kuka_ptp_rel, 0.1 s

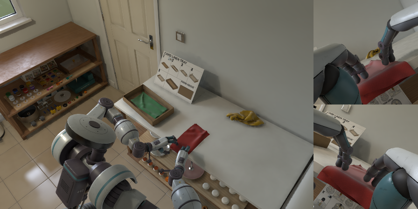R joints 76 74 -72 137 -19 -40 94, 632 -177 800, 54 30 -78, 76 22 61, 75, tips 21 10 153, 30 106 154, 5 106 154. L joints 104 35 -102 133 -16 -81 100, 629 -74 799, 57 -26 -78, -77 16 -62, 68, tips 21 -14 153, 30 -102 155, 6 -102 155. Torso joints 307. Base. Camera -128 -816 2293, 47 53 -71, 71 -70 -6

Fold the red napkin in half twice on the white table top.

R: PTP_REL {A1 0.26, A2 -0.55, A3 0.14, A4 -0.71, A5 0.52, A6 0.27, A7 -0.41}
R: GRIP(80.1)
L: PTP_REL {A1 0.01, A2 0.05, A3 0.32, A4 -0.74, A5 0.22, A6 0.82, A7 -0.03}
L: GRIP(79.1)
L: SET_thumb({thumb_x 0.0, thumb_y 1.7, thumb_z 0.0})
L: SET_index({index_x 0.0, index_y -1.7, index_z 0.0})
L: SET_middle({middle_x 0.0, middle_y -1.7, middle_z 0.0})
